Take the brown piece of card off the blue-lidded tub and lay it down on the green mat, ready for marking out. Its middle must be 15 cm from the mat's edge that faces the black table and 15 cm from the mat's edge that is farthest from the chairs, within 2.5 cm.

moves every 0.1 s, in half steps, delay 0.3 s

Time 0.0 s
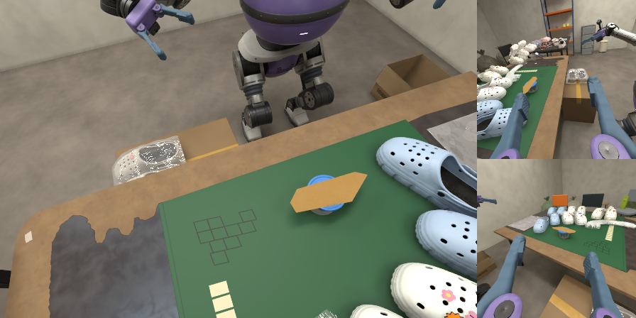C559 R459582385579518442440533427100e439600489 L602573405416519449446489584100e652613496

hold
R512504486
R530510467502500504500
R545516449504498505500
R559520436504498505500
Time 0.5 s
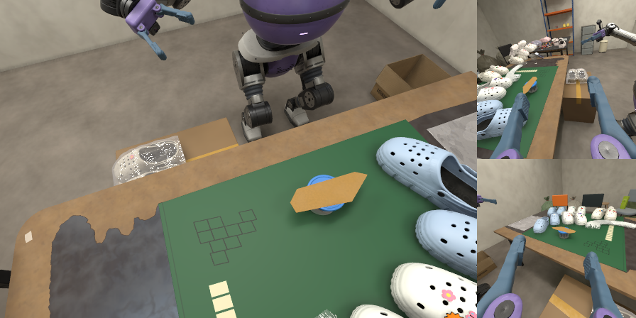C559 R460582385579518442439533428100e439600488 L602573406416519449446489584100e652613496

R565524428504500508500
R570524424506500509500
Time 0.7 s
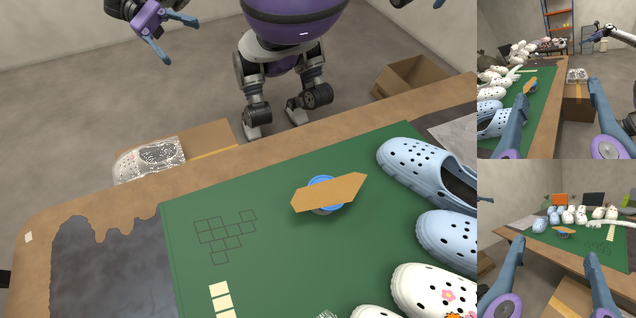C559 R464584380579520442439533428100e438600486 L602573405416519449446489584100e652613496

R571526423508498510500
R569526421508498513500
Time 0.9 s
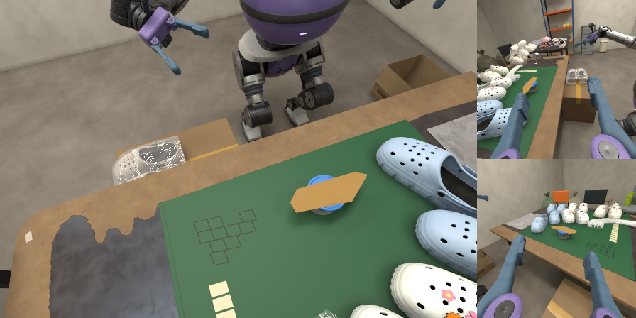C559 R471586373580522443439533427100e436601481 L602573405416519449446489584100e652613496

R569526421508498513500
R569528421508498513500
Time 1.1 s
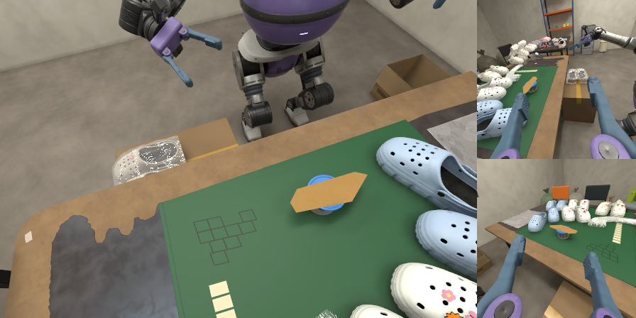C559 R479589364579526445439532428100e434600473 L602573406416519449446489584100e652613496

R569528421508500513500
R569528421510500514500e512482399
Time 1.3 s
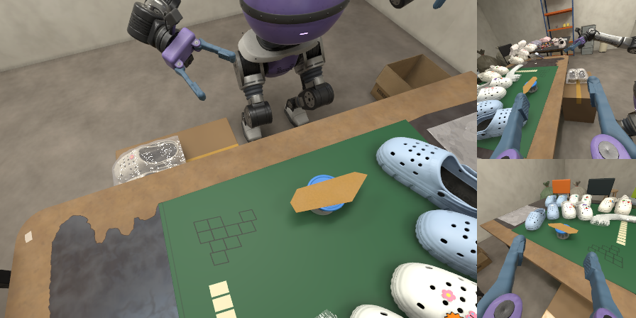C559 R487592356578532447438531428100e431598463 L602573405416519449446489584100e652613496

R568528423510498514500e530490397
R568530423508498513500e544496402
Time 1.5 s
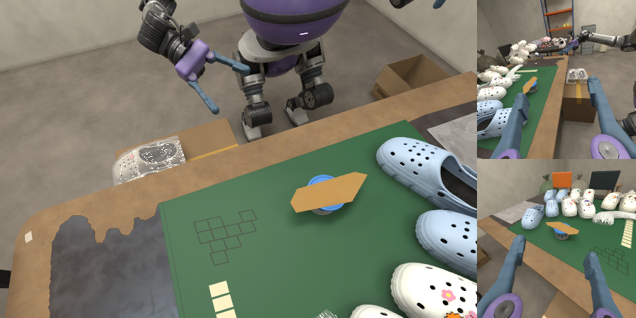C559 R495595347577537449438531428100e430595453 L602573405416519449446489584100e652613496

R570532424508498513500e559502405
R571530423508498513500
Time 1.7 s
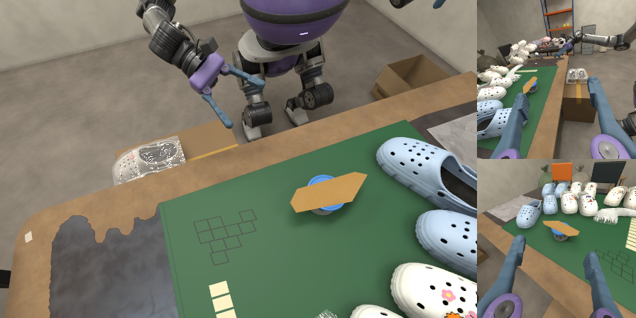C559 R502598339576543451437530429100e431593441 L602573405416519449446489584100e652613496

R571530423509498511500
R570532424508498510500
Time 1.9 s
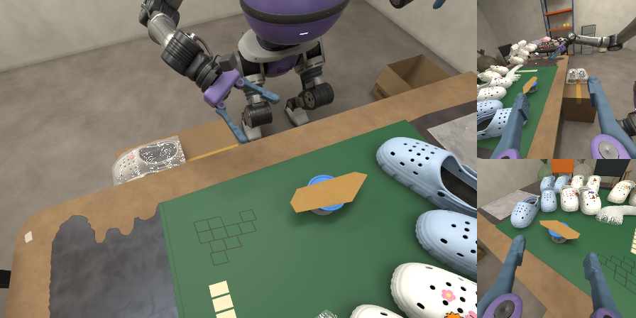C559 R510602330574548453436529429100e436593430 L602573405416519449446489584100e652613496

R569534426508500510500
R566534429506500509500
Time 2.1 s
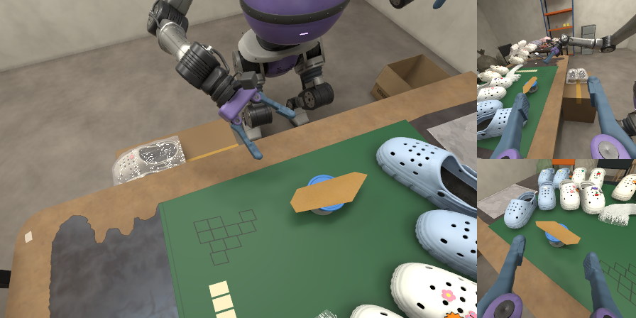C559 R518605322572553455436528429100e443593420 L602573405416519449446489584100e652613496

R559530436504500508500
R550526445503500507500
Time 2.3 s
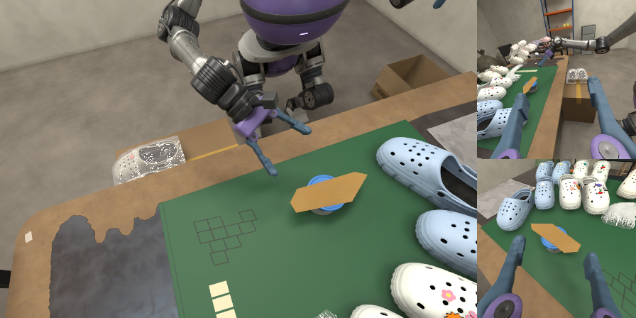C559 R525609314571557458435528429100e453592411 L602573405416519449446489584100e652613496

R541522458502500504500
R532518468502500504500
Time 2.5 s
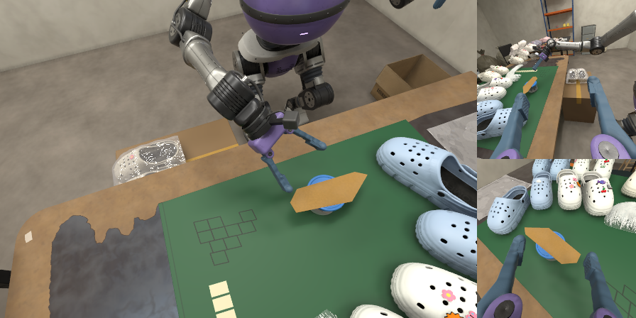C559 R532612306569560459435528430100e462591404 L602573405416519449446489584100e652613496

R520512478
R511506488
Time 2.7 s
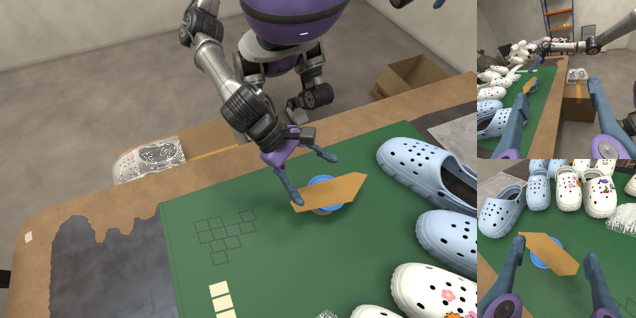C559 R537615301568562460434527430100e471588399 L602573405416519449446489584100e652613496

R505504496
hold
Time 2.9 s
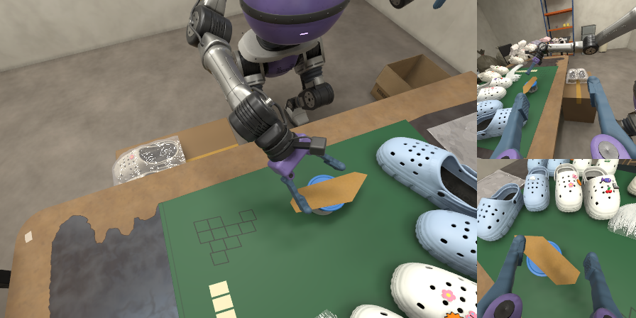C559 R540617298567563461434527430100e477585395 L602573405416519449446489584100e652613496

hold
R501502498
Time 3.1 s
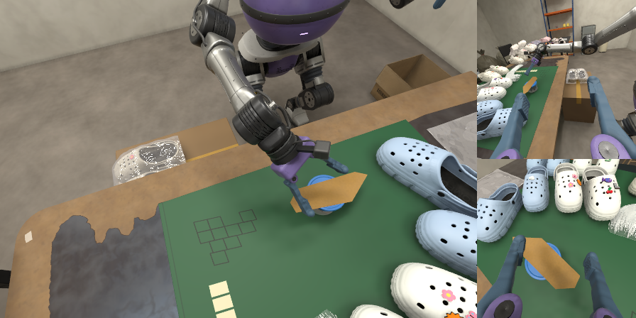C559 R541617297567563461434527430100e479584394 L602573405416519449446489584100e652613496

R506516495
R516532491
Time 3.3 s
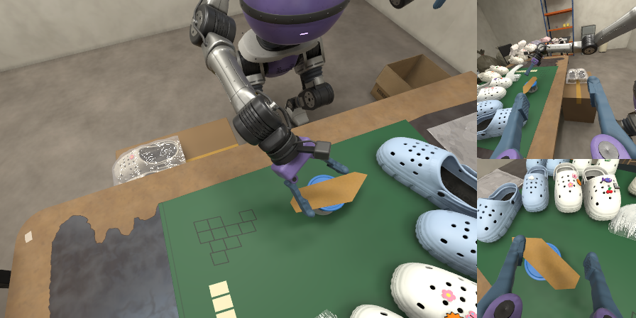C559 R542618297567563461434527430100e479584394 L602573405416519449446489584100e652613496

R518542491
R513542492
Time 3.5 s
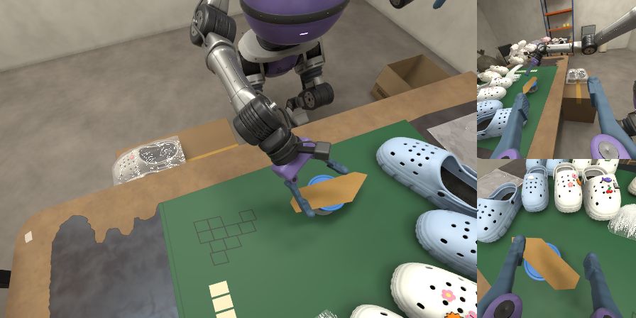C559 R542618296567563461434527430100e479584394 L602573406416519449446489584100e652613496

R507540497
R502536501
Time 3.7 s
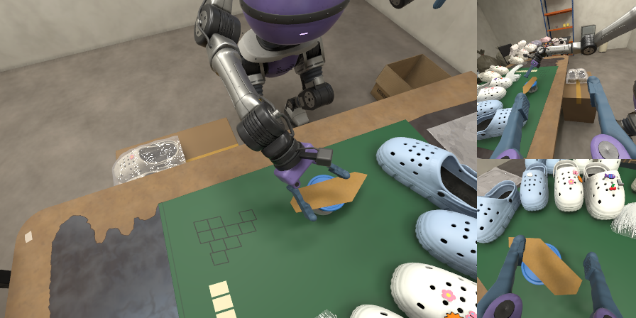C559 R544622295567563461434527430100e482584394 L602573405416519449446489584100e652613496

R496526509
R491516516
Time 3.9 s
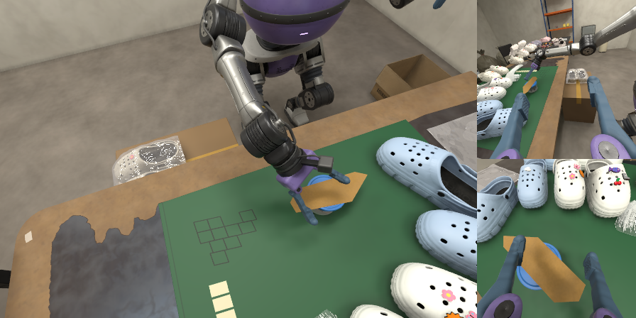C559 R545627295567563461434527430100e486584393 L602573405416519449446489584100e652613496

R486508524499498502500
R484502530500494500500
